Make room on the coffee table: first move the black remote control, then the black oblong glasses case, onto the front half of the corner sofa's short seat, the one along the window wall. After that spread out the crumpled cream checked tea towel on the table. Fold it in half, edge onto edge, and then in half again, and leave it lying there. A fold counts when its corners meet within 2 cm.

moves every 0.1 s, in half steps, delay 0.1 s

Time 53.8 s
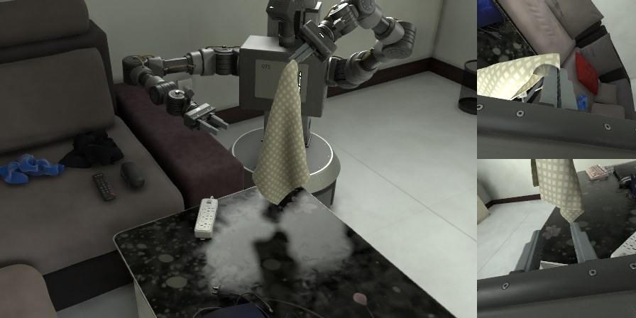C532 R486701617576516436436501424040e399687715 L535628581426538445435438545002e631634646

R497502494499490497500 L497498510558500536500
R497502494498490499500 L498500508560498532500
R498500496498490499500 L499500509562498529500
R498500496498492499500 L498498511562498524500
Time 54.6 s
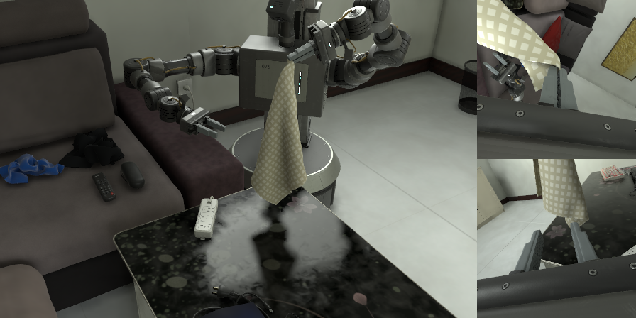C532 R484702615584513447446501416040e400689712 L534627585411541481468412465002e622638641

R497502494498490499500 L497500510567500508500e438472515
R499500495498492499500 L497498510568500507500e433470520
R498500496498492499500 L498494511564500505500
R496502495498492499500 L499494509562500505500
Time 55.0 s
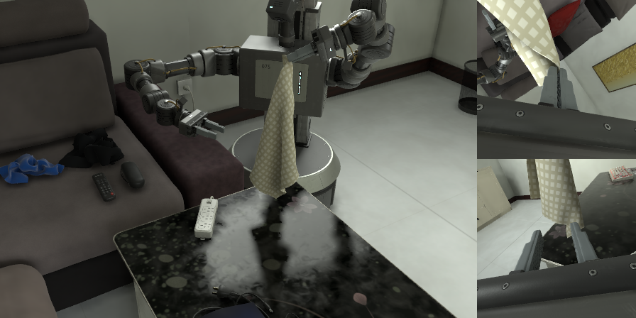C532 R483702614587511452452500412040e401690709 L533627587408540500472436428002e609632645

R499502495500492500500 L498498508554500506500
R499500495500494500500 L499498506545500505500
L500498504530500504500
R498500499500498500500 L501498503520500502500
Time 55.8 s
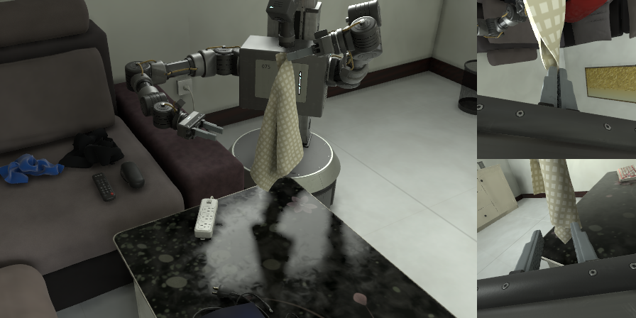C532 R483703613589511457456500410040e402690707 L533626588407535513474465410002e603634643

hold
hold
hold
hold
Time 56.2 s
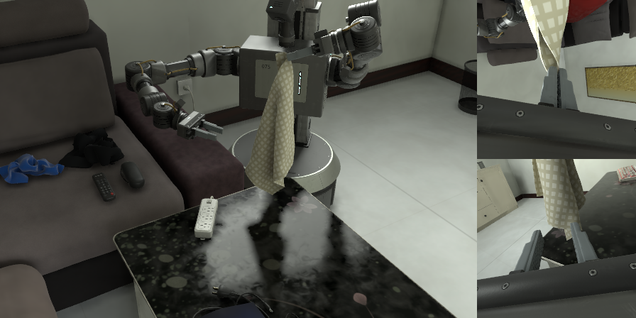C532 R483703613589511457456500410040e402690707 L533626588407535513474465410002e603634644

hold
hold
hold
hold
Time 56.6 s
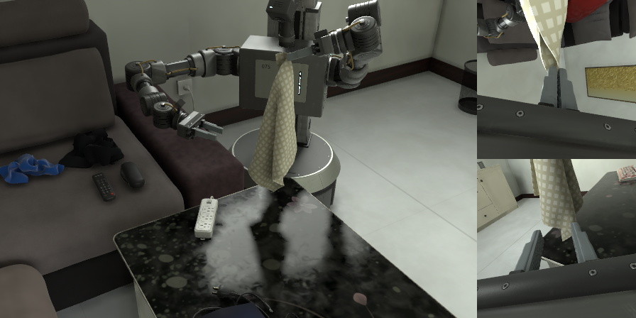C532 R483703613589511457456500410040e402690707 L533626588407535513474465410002e603634644

hold
hold
hold
hold
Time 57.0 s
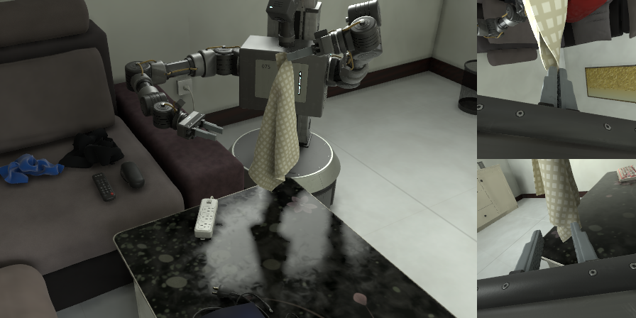C532 R483703613589511457456500410040e402690707 L533626588407535513474465410002e603634644

hold
hold
hold
hold
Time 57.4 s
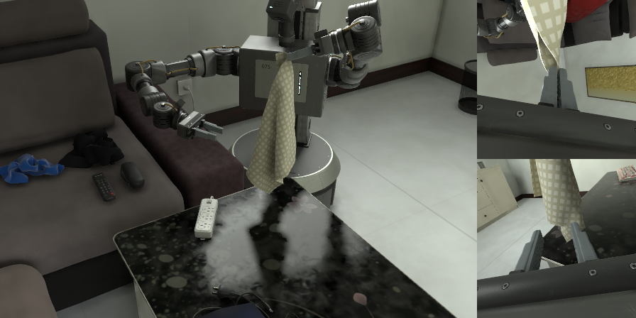C532 R483703613589511457456500410040e402690707 L533626588407535513474465410002e603634644

hold
hold
hold
hold
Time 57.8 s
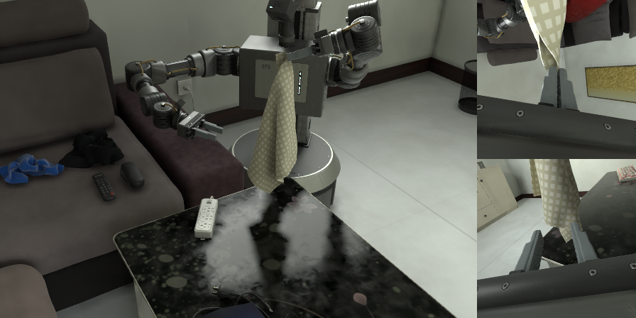C532 R483703613589511457456500410040e402690707 L533626588407535513474465410002e603634644

hold
hold
hold
hold
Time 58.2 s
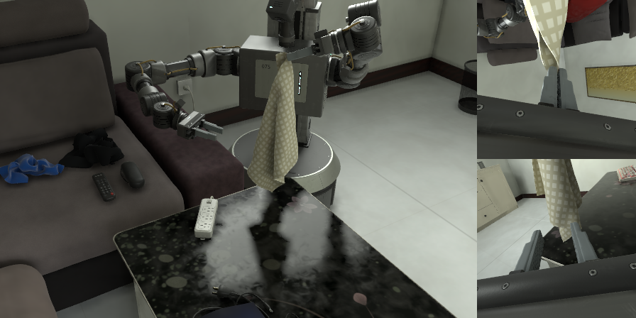C532 R483703613589511457456500410040e402690707 L533626588407535513474465410002e603634644

hold
hold
hold
hold
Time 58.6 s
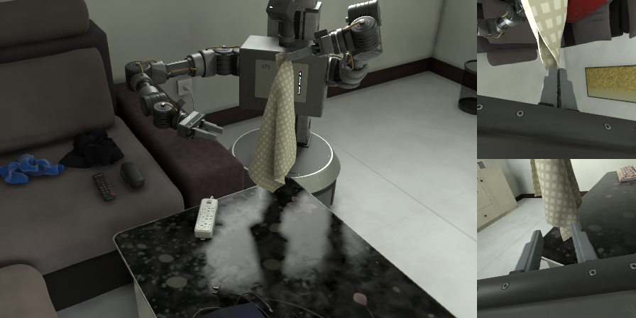C532 R483703613589511457456500410040e402690707 L533626588407535513474465410002e603634644

hold
hold
hold
hold
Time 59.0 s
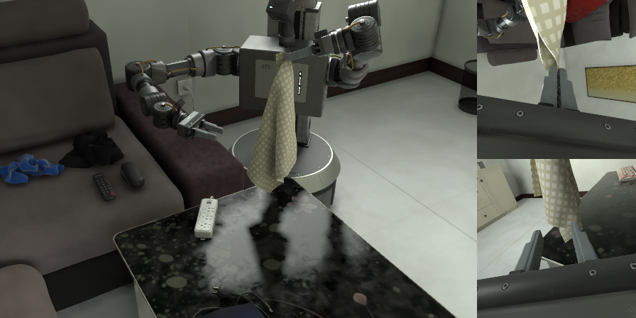C532 R483703613589511457456500410040e402690707 L533626588407535513474465410002e603634644

hold
hold
hold
R515500502499506497500
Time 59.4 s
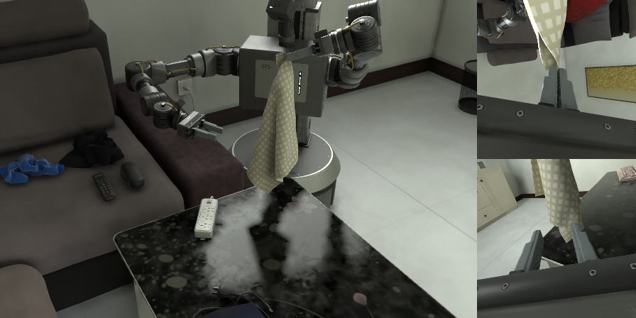C532 R483703613589511457456500410040e402690707 L533626588407535513474465410002e603634644

R532502505499512495500
R561504507497524489500
R581506507497532485497
R598506510497538482500
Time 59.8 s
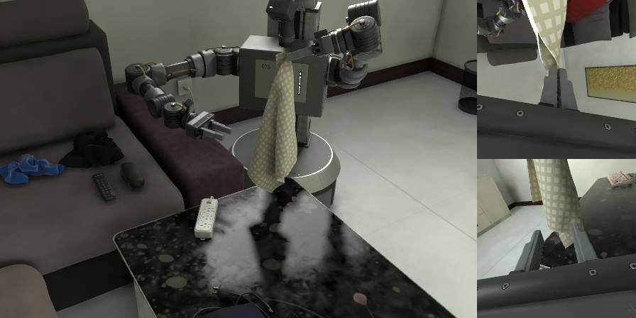C532 R494703613582505444444502418040e403695707 L533626588407535513474465410002e603634644

R605506510497542482500e532544452
R607506506497542482500e555554428
R607506499495540481500e578576413
R605506489497540482500
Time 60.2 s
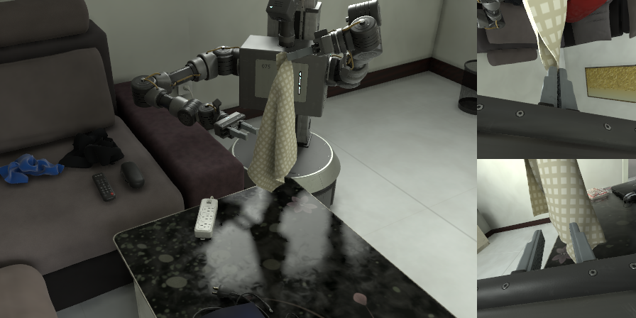C532 R516705615563493423423509436037e413706694 L533626588407535513474465410002e603634643

R603504481496538484500
R601504477497534485500
R589506473496532486500e669616438
R570504478497526489500
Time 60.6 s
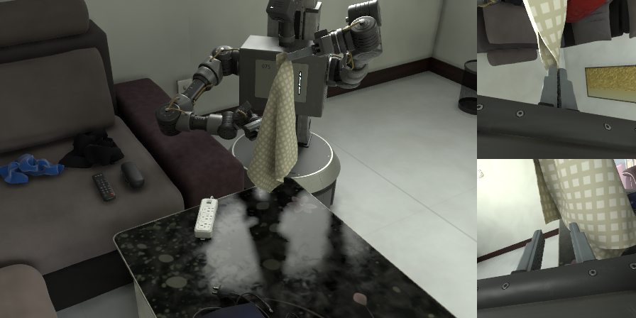C532 R536706610542486410412517456037e442729677 L533626588407535513474465410002e603634644

R545502486500518493500
R521500491
R506500497498504499500
hold
